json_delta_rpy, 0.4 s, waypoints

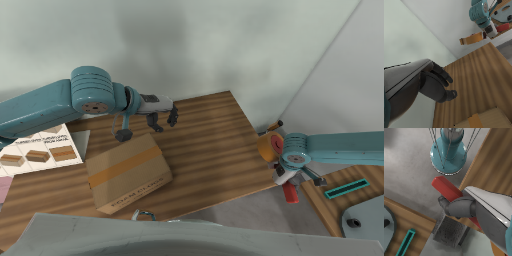R 309 -361 909, 1 -79 -61, -11 60 -79, 0, tips 52 70 94, 20 39 71, 7 39 68. L 384 104 1113, 5 -5 -100, -68 73 -7, 21, tips 15 -29 124, 21 -65 126, 4 -65 125. Base. Head 4 54. Camera 103 5 1496, 59 4 -81, 7 -100 0

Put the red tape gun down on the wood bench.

{"right": {"position": {"x": -21.8, "y": -11.3, "z": -16.2}, "rotation": {"roll": -11.3, "pitch": 9.2, "yaw": 11.3}, "thumb": {"thumb_x": -3.6, "thumb_y": 11.2, "thumb_z": -8.2}, "index": {"index_x": -0.7, "index_y": -1.9, "index_z": -2.7}, "middle": {"middle_x": 0.6, "middle_y": 2.1, "middle_z": -10.5}}, "left": {"position": {"x": -0.3, "y": 0.2, "z": 0.0}, "thumb": {"thumb_x": 0.0, "thumb_y": -0.6, "thumb_z": -0.2}, "index": {"index_x": -0.4, "index_y": -0.5, "index_z": -0.4}, "middle": {"middle_x": 0.0, "middle_y": -0.6, "middle_z": 0.2}}, "base": {"forward": -0.1, "left": 0.1, "turn_left": 0.0}, "head": {"pan": -0.1, "tilt": 0.0}}
